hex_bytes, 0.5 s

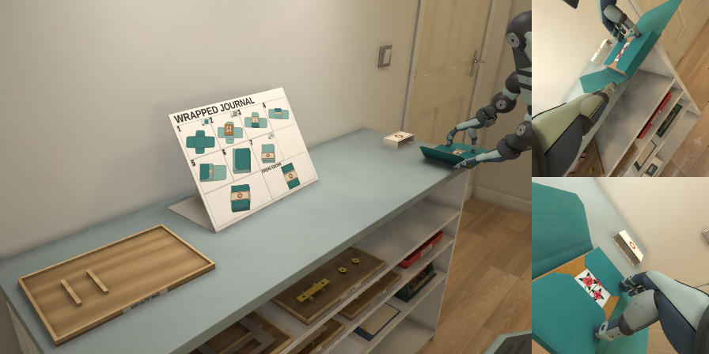R 685 504 1404, 0 100 1, -70 -1 72, 75, tips 13 -2 105, 18 85 105, 4 85 106, -11 85 102. L 664 528 1178, 0 100 0, 59 0 -81, 25, tips 47 -87 62, 22 -120 82, 4 -129 86, -15 -122 81. Base. Camera 1397, 0 40 91, 100 0 0

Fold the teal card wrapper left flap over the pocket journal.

8008008008008008001888008008008008008008008008008008008008BB7E770F7FB7FC837B098008008007FA7FD7EF800800800800800800800800800
